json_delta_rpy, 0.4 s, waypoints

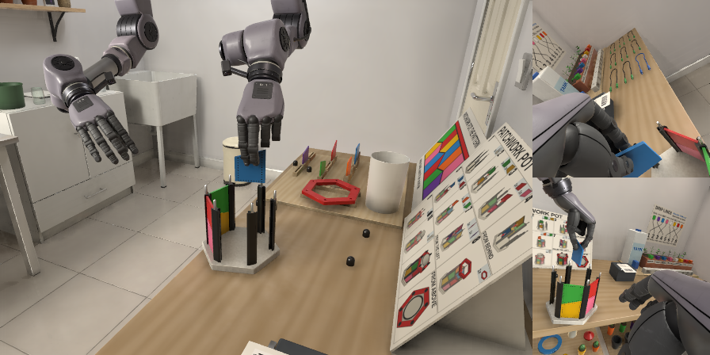R 351 12 183, -16 43 -89, 63 73 24, 96, tips 15 -12 123, 26 105 124, 5 106 125, -16 106 122, -40 102 103. L 345 304 210, 0 1 -100, -97 -25 -1, 0, tips 14 -40 124, 21 -54 125, 5 -54 125, -12 -42 56, -28 -40 51. Base. Camera 896 551 426, -86 -34 -39, -37 93 2

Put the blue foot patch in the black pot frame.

{"right": {"position": {"x": -1.3, "y": 0.3, "z": -0.4}, "rotation": {"roll": 0.0, "pitch": 0.1, "yaw": 0.0}, "thumb": {"thumb_x": -0.1, "thumb_y": 0.1, "thumb_z": 0.0}, "index": {"index_x": 0.0, "index_y": -0.1, "index_z": 0.0}, "middle": {"middle_x": 0.0, "middle_y": -0.1, "middle_z": 0.0}, "ring": {"ring_x": 0.0, "ring_y": -0.1, "ring_z": 0.0}}, "left": {"position": {"x": -1.3, "y": 0.3, "z": -0.3}, "rotation": {"roll": 0.0, "pitch": 0.1, "yaw": 0.0}, "thumb": {"thumb_x": 2.1, "thumb_y": -15.8, "thumb_z": -6.1}, "index": {"index_x": -1.0, "index_y": 8.8, "index_z": -3.6}, "middle": {"middle_x": 0.0, "middle_y": 7.3, "middle_z": -3.8}, "ring": {"ring_x": 0.2, "ring_y": 0.8, "ring_z": 0.5}, "little": {"little_x": 0.2, "little_y": -0.1, "little_z": -0.1}}, "base": {"forward": 58.8, "left": 0.2, "turn_left": 0.0}}
